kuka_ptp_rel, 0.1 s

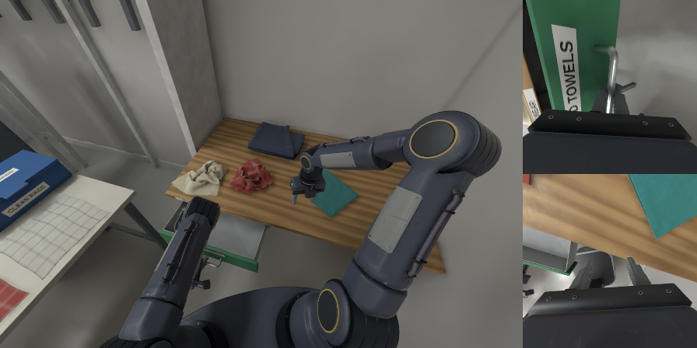R joints 18 29 15 107 -37 49 26, 439 -265 970, 0 0 -100, -8 -100 0, 60. L joints -15 105 -41 114 -21 -83 -76, 393 165 690, 61 -36 -70, -61 35 -71, 12. Torso joints 590. Base. Head -12 48. Camera 51 -18 1602, 65 -14 -74, -21 -98 0

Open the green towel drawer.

L: PTP_REL {A1 1.21, A2 0.36, A3 -0.12, A4 0.73, A5 -0.40, A6 -1.48, A7 -1.08}
L: GRIP(0.0)
